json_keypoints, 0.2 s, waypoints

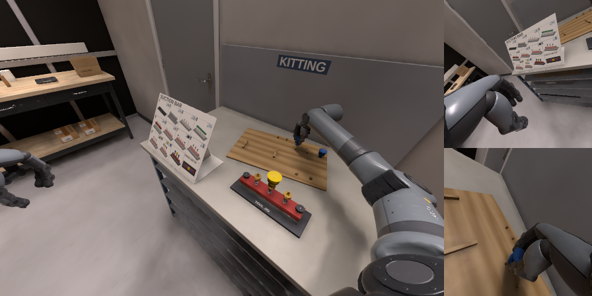R 660 -596 936, 0 0 -100, 97 -25 0, 22, tips 17 26 123, 25 63 125, 6 65 125, -14 42 57. L 451 300 1128, 0 0 -100, -96 29 0, 32, tips 17 -22 124, 26 -71 124, 6 -71 124, -13 -40 67. Base. Head -17 38. Camera 133 -25 1412, 75 -23 -62, -29 -96 0
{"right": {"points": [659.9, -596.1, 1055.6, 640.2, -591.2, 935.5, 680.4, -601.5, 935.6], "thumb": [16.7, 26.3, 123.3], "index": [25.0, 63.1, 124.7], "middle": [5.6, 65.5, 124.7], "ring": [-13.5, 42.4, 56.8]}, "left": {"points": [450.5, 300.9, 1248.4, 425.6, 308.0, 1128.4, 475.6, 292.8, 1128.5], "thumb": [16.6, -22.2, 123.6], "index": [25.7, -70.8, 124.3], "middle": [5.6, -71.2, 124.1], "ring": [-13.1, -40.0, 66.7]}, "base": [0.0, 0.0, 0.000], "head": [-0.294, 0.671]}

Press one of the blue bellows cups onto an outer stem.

{"right": {"points": [639.8, -578.5, 1082.8, 627.0, -577.6, 962.8, 653.3, -579.9, 962.8], "thumb": [22.2, 66.2, 105.2], "index": [22.9, 40.6, 115.5], "middle": [5.6, 44.8, 115.2], "ring": [-13.3, 41.7, 57.2]}, "left": {"points": [449.9, 300.9, 1248.7, 425.1, 308.0, 1128.6, 475.0, 292.8, 1128.7], "thumb": [16.8, -22.0, 123.6], "index": [26.0, -70.7, 124.3], "middle": [5.6, -71.0, 124.1], "ring": [-13.2, -40.1, 65.9]}}
